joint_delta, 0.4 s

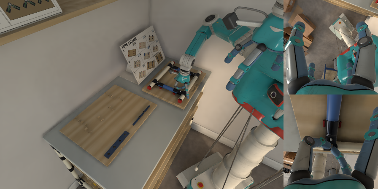R joints -44 79 8 132 63 -67 -140, 169 -480 876, 0 0 -100, -98 19 0, 5, tips 0 -9 111, 94 0 110, 0 9 112, -96 0 109. L joints 132 18 -76 41 -57 115 -31, 417 -18 1390, 0 0 -100, 0 -100 0, 126, tips 0 73 123, 73 0 123, 0 -73 123, -73 0 123. Torso joints 523. Base. Camera 770 129 1616, -33 -64 -70, -89 45 0

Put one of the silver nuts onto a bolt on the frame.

R533485443479469512499496t500507495i501500499m500487490r500500500 L500501500501500500500500 B500500500
